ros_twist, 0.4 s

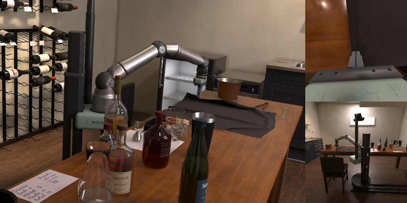R 651 313 801, 0 0 -100, -52 -86 0, 2. Base. Camera 69 -2072 1331, 11 97 -24, 99 -10 8

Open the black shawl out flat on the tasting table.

twist: {linear: {x: 0.050, y: 0.096, z: 0.012}, angular: {x: 0.03, y: -0.07, z: 0.00}}
gripper: {position: 0.000}
cmd_vel: {linear: {x: 0.000, y: 0.000}, angular: {z: 0.000}}
